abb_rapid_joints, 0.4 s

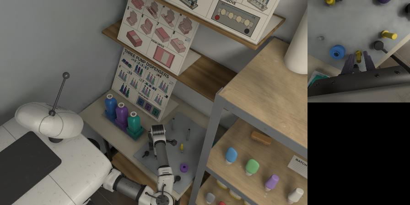R joints 83 89 -94 133 -93 88 -91, 576 -102 41, -1 0 -100, -64 -77 1, 30. Torso joints 589. Base. Camera 5 -603 1423, 46 43 -78, 67 -74 -1
MoveAbsJ [83.0,88.9,-94.0,132.7,-93.4,88.1,-90.8], vmax, fine, tool0;
g_MoveTo 29.6;
Set_torso [589.4];
Set_base [0.0,0.0,0.0];

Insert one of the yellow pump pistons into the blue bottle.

g_MoveTo 0.0;
